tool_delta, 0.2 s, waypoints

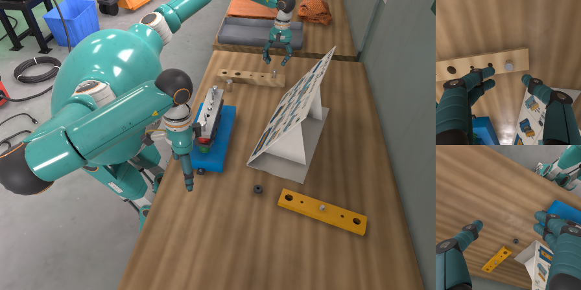R -87 570 484, 0 100 -1, -28 1 96, 86, tips 0 -52 145, 12 51 147, -12 51 147. L 237 672 1159, -3 100 -2, 93 2 -38, 44, tips 0 31 146, 12 -30 146, -12 -30 146. Base. Camera 784, -1 71 70, 100 1 0

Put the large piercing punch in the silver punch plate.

R500500500500500500501t500500500i500500500m500500500 L503501504500500500499t500500500i500500500m500500500 B500500500
